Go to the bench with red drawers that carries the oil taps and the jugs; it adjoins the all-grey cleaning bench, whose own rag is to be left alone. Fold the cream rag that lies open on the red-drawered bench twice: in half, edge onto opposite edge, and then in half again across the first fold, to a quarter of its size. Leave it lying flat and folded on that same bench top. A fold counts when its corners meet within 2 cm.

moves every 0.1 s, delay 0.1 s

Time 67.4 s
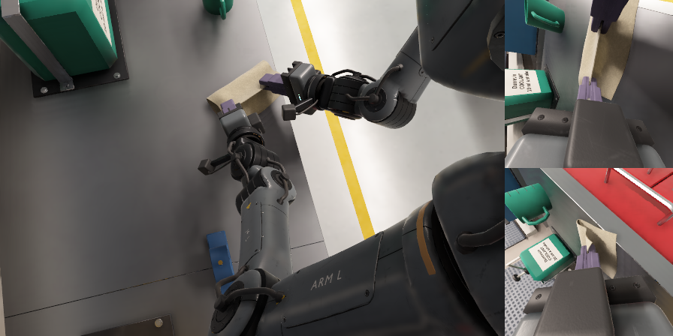C574 R513713361430556544535581454002e592621370 L494713347475556579535581453002e509618242

R504504495502499501500e492502495 L503504495
R504504496e490503496 L504504495501499501500
R503504496501500501500e492503497 L503504495
R503503497 L503503497
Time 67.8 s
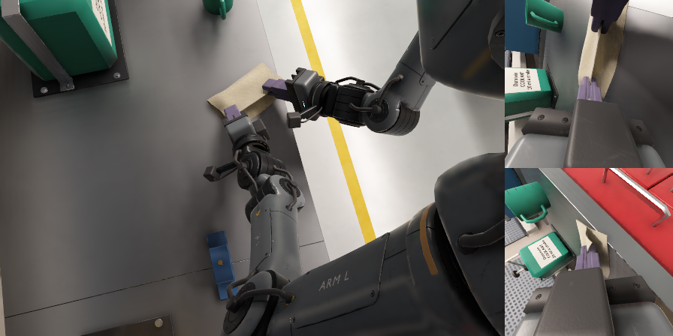C574 R514715359429554545535583456002e588622368 L495716344473554580534583455002e512619242

hold
hold
hold
hold
hold
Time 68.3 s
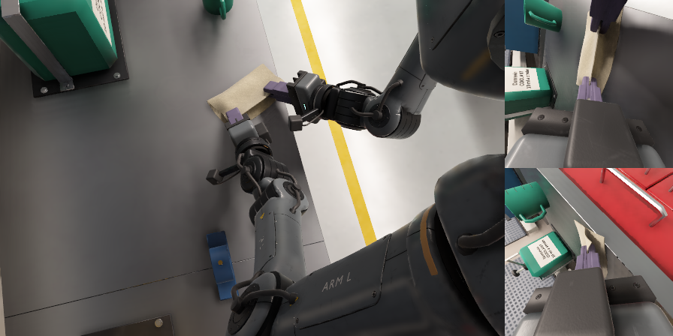C574 R515715358428554545534583456002e588622367 L496716344473554580534583455002e512619242

R503500501 L502500501
R506500502 L505500502
R508500503 L508500503
R509500503 L508500503
R509500503 L509500503
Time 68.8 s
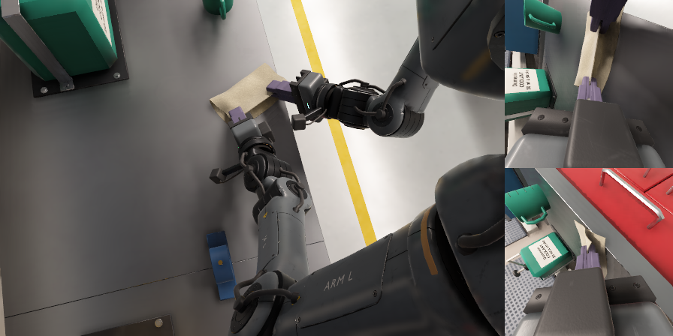C574 R517715359428554545534583456002e590622368 L498716345473554580534583455002e513620242

R509501503 L509500503
R509501503 L509500503
R509500503 L509500502
R508500503 L508500502
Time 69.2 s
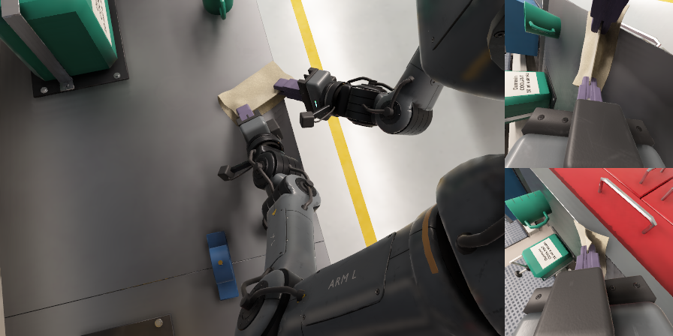C574 R521716360428554545534583456002e592621369 L502716346472554580534583456002e515621242

R506500502 L506500502
R503499501
hold
R500500500
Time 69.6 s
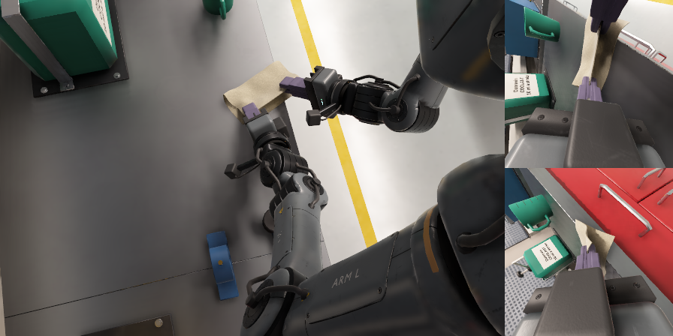C574 R523716361428554545534583456002e593620370 L504716347473554580534583455002e516621243

hold
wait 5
R498500500 L498500500
R496500500 L496500499
R496500500 L496500499
